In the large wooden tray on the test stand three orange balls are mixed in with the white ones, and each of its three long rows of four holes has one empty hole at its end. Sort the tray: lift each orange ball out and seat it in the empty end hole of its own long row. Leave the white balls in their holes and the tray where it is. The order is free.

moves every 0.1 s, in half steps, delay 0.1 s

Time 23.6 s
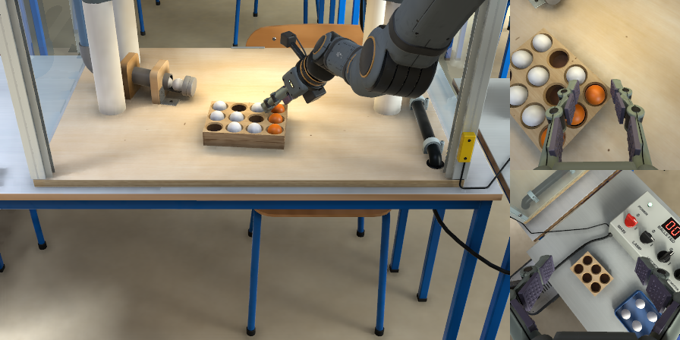C536 R678636537454583533566507575106e709606439 L512681560457574552577500564044e549607456

L512396462500500500540
L520396443500500500540
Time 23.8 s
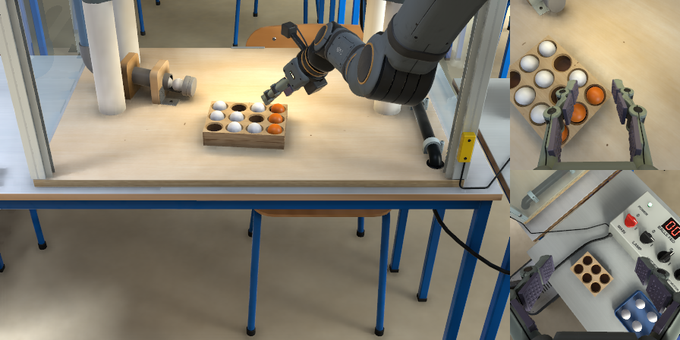C536 R678636537454583533566507575106e709606439 L512675559457574552577500564053e547609452

L525404432500500500540
L523422438500500500528
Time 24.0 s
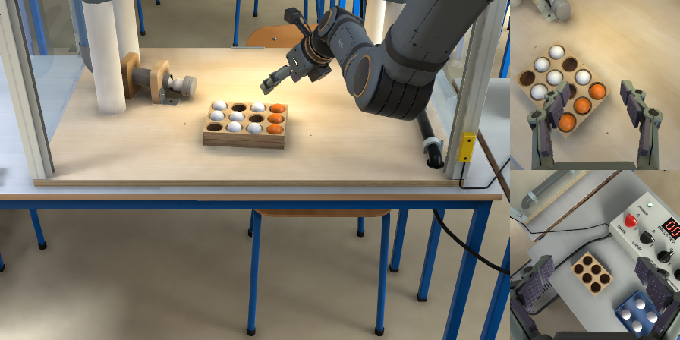C536 R678636537454583533566507575106e709606439 L514666555457574552577500564078e545611445

L517442451
L510466471
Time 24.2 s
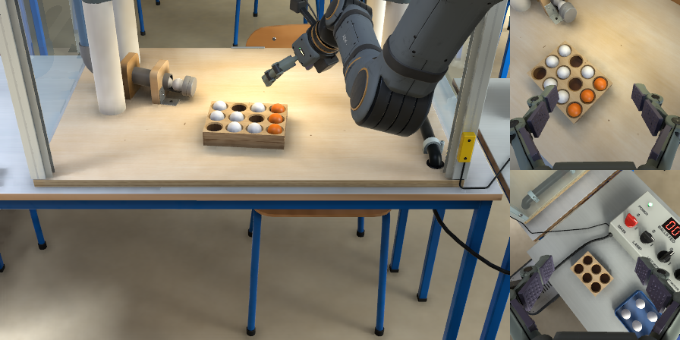C536 R678636537454583533566507575106e709606439 L516658550457574553577499564104e543612438

hold
hold
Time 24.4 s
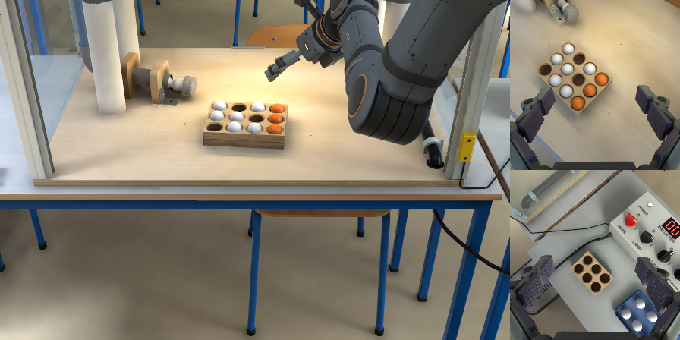C536 R678636537454583533566507575106e709606439 L517655546457574553577499564106e542612435

hold
hold
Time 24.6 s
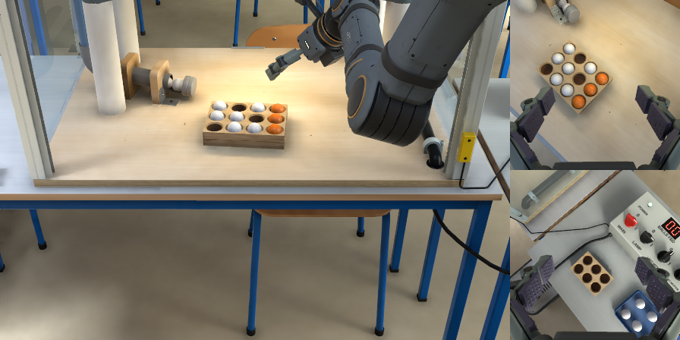C536 R678636537454583533566507575106e709606439 L517654546457574552577500564106e542612435

hold
hold
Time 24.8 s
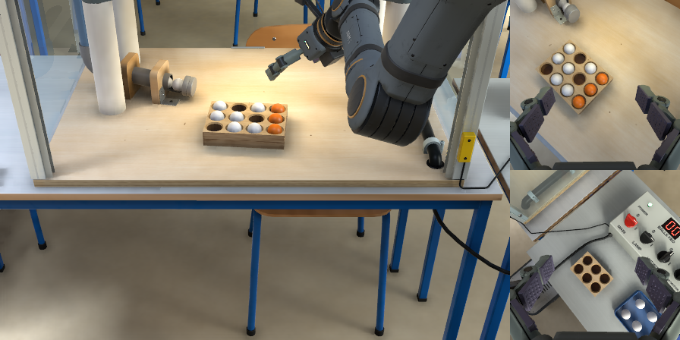C536 R678636537454583533566507575106e709606439 L517654546457574552577500564106e542612435

hold
hold
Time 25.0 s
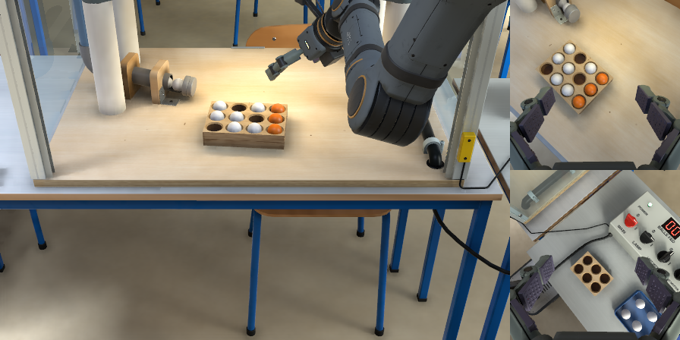C536 R678636537454583533566507575106e709606439 L517654546457574552577500564106e542612435

hold
hold
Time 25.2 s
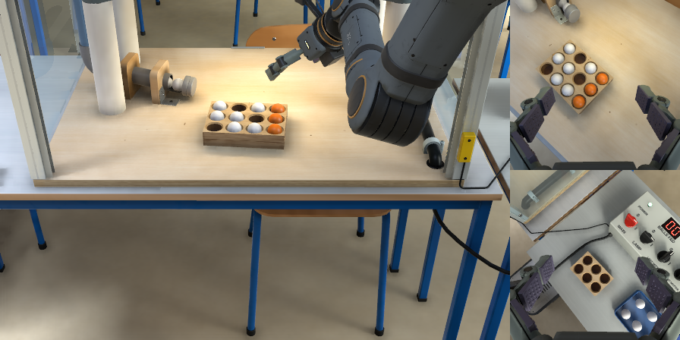C536 R678636537454583533566507575106e709606439 L517654546457574552577500564106e542612435

hold
hold
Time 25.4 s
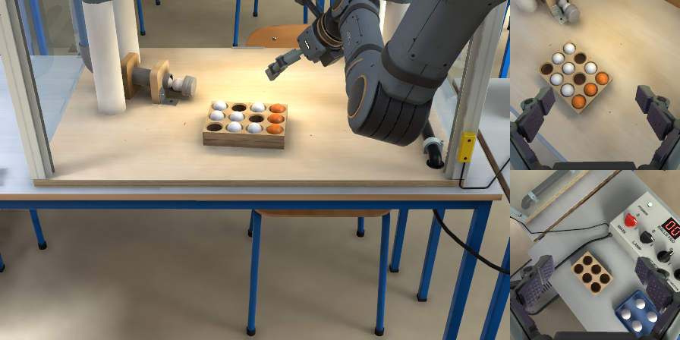C536 R678636537454583533566507575106e709606439 L517654546457574552577500564106e542612435

done
